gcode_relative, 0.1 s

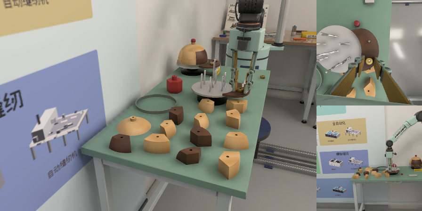R 840 -182 98, 0 0 -100, 43 90 0, 37. Base. Camera 1923 -397 512, -90 -12 -43, -12 99 -2

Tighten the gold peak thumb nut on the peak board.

G91 G1 X0.0 Y0.0 Z0.0 A0.0 B0.0 C0.0 S0.0
